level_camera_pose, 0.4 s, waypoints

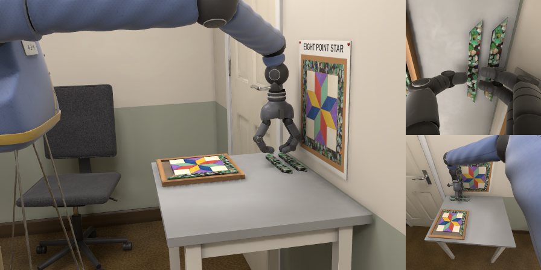R 233 403 1438, 0 100 -1, 98 0 17, 21, tips 0 -22 159, 15 21 160, -15 21 160. Base. Camera 446, -1 22 97, 100 4 0
R558601610500600499598500517021t500500500i500500500m500500500 B500500500

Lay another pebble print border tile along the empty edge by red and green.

R558609610500600500598500517021
